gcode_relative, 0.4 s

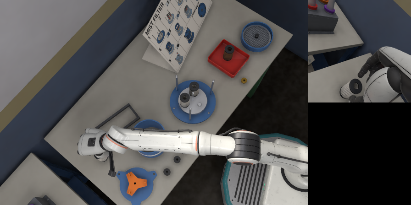R 885 183 954, 0 0 -100, 98 17 0, 35, tips 21 27 177, 22 105 178, 9 61 105, -14 57 94, -30 56 84. Camera 474 298 2308, 18 -27 -95, -95 -29 -9

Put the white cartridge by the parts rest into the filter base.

G91 G1 X0.2 Y-0.7 Z-9.7 A0.0 B0.0 C0.0 S34.9
